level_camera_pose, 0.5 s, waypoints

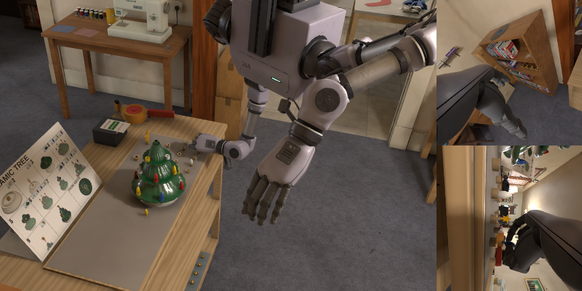R -50 1173 1574, -38 44 81, -91 -33 -25, 1, tips 15 34 107, 22 56 110, 5 45 64, -12 42 58, -28 39 52. L 126 617 654, 0 100 0, 73 0 69, 96, tips 15 12 123, 26 -105 124, 5 -106 125, -16 -106 122, -40 -102 103. Base. Camera 2083, 2 60 80, 100 -4 0
R487793643462544581409467475001t500500500i500500500m500500500r500500500l500500500 L531654414500600500573500569096t500500500i500500500m500500500r500500500l500500500 B500500500

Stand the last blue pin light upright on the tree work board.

R487795643462542582409467474001t501503499i499496498
